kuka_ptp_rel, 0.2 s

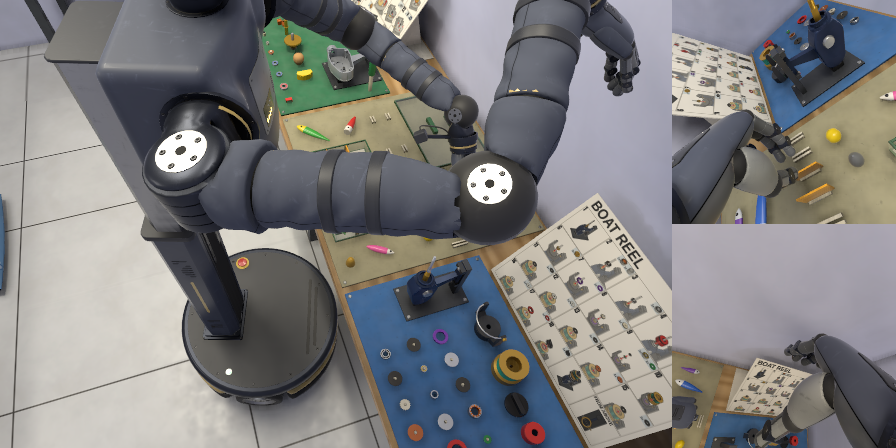R joints 101 16 -73 85 -115 97 -115, 592 -9 1304, 0 0 -100, 100 0 0, 96, tips 15 -12 123, 21 106 124, 4 106 125, -13 107 122, -28 104 102. L joints 44 30 -66 79 75 -49 -38, 531 70 855, -1 -1 -100, -32 95 0, 12, tips 15 -33 125, 24 -60 125, 6 -60 125, -10 -40 66, -21 -39 60. Torso joints 817. Base. Camera 225 -563 1764, 2 53 -85, 100 1 3

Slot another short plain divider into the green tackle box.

R: PTP_REL {A1 0.00, A2 0.05, A3 0.02, A4 0.06, A5 0.01, A6 0.01, A7 0.02}
L: PTP_REL {A1 0.29, A2 -0.58, A3 0.09, A4 -0.88, A5 0.19, A6 -0.14, A7 -0.39}
